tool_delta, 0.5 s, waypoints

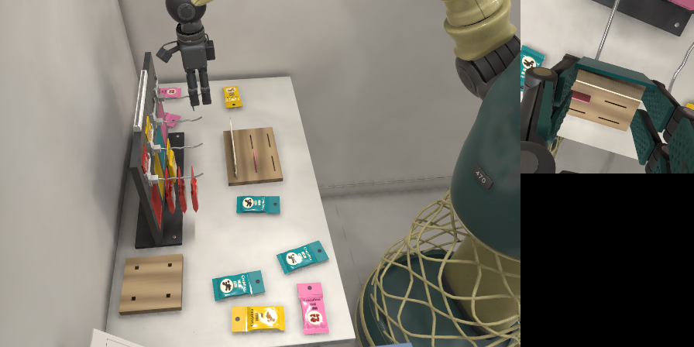R -152 672 868, 2 100 -1, -17 2 99, 59. Base. Camera 951, 0 75 66, 100 0 0

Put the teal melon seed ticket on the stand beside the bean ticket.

R583485470497511508495 B500500500
